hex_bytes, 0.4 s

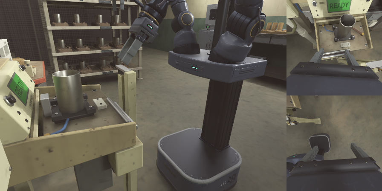R -148 -75 1149, 0 100 0, -47 0 88, 110. L -57 97 533, -56 81 -17, -27 2 96, 71. Camera 1074, 0 38 92, 100 -1 0

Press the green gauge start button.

8008008008008008000004A172181D8638C978B811
